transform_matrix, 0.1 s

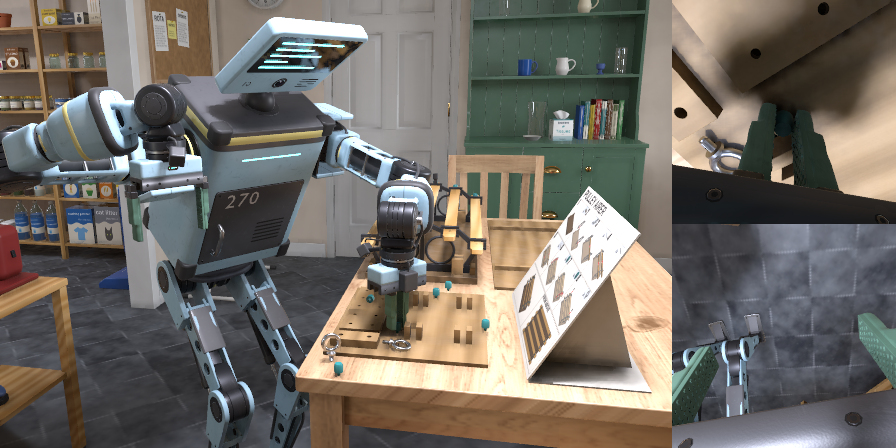R 402 -380 1007, 0 0 -100, 0 -100 0, 110. L 589 -10 782, 0 0 -100, 15 99 0, 15. Base. Camera 1349 -829 1250, -73 64 -23, 66 75 -2
right matrix: 1.000 0.000 0.001 0.402 0.000 -1.000 0.000 -0.380 0.001 0.000 -1.000 1.007; gripper: 0.110
left matrix: -0.988 0.155 -0.004 0.589 0.155 0.988 -0.003 -0.010 0.004 -0.003 -1.000 0.782; gripper: 0.015
base: 0.000 0.000 0.000

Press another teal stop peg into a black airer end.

left matrix: -0.988 0.155 -0.003 0.589 0.155 0.988 -0.003 -0.011 0.003 -0.004 -1.000 0.804; gripper: 0.000
